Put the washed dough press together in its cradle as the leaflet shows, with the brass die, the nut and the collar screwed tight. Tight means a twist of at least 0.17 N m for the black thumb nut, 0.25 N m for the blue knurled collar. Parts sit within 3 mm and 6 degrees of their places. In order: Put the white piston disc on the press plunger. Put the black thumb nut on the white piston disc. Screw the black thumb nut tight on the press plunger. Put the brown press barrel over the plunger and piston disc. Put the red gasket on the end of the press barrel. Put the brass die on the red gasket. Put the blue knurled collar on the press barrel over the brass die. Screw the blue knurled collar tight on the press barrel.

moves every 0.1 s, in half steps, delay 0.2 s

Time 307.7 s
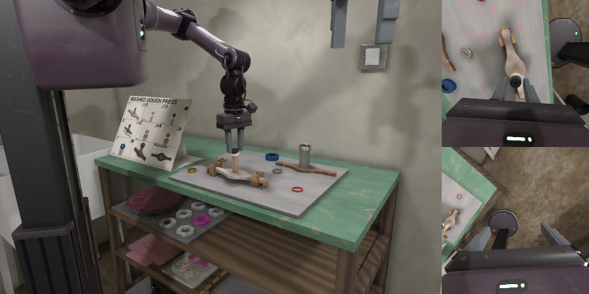C515 R555496371500600500515500401110e494414326 L510573497500600500423500437034e466467544

L499500498500390500500
L498498500500390500500
L498498500500392500500e502504499
L498498500500392500500
L499500498500390500500
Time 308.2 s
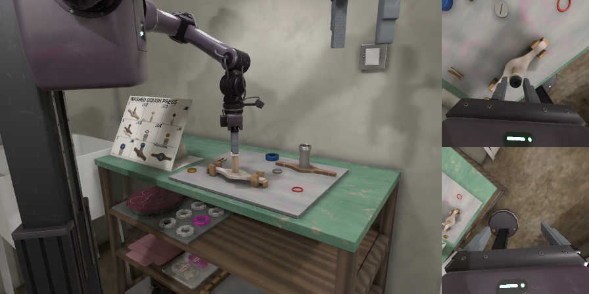C515 R555496371500600500515500401110e494414326 L510573497500600500516500401034e465469544

L498500500502390500500
L498498500502392500500
L499498498500392500500e502502500
L498500500500390500500
L498498500500390500500
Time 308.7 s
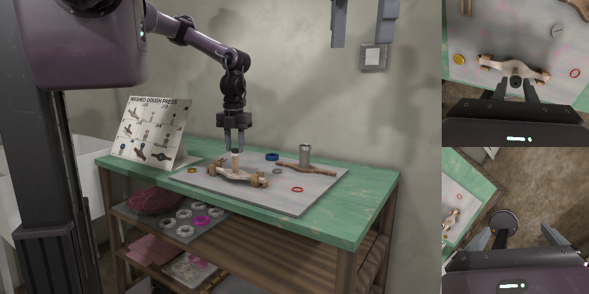C515 R555496371500600500515500401110e494414326 L511573497500600500589500454034e464472544

L496498499500392500500
L498498500500392500500
L498500500500392500500e502504499
L498500500500392500500
L500498498500392500500
